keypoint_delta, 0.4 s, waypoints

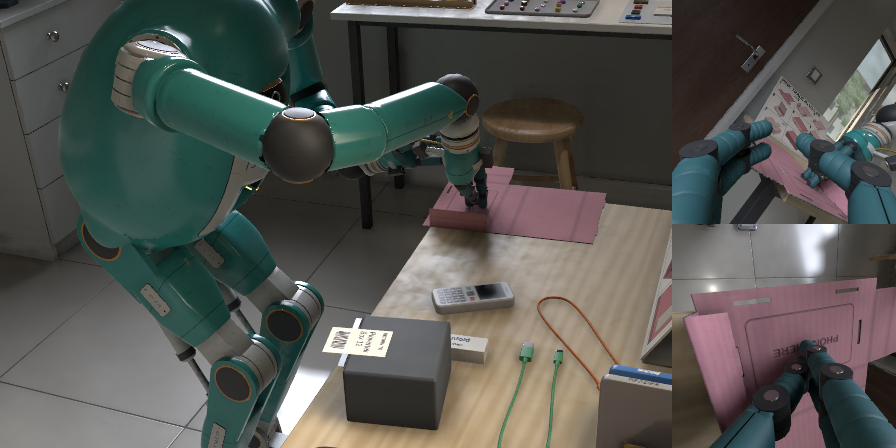R 171 708 1363, 14 94 32, 38 -35 86, 0, tips 0 20 144, 12 23 158, -12 23 157. L 154 681 1561, 77 -33 -55, -63 -57 -53, 21, tips 0 20 145, 12 -18 146, -12 -19 146. Base. Camera 725, -4 47 88, 100 8 0

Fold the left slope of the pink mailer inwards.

R502505499498502498498502498t500514490i500491499m500487498 L478504486552543548516566519t500500499i500500500m500500500 B500500500
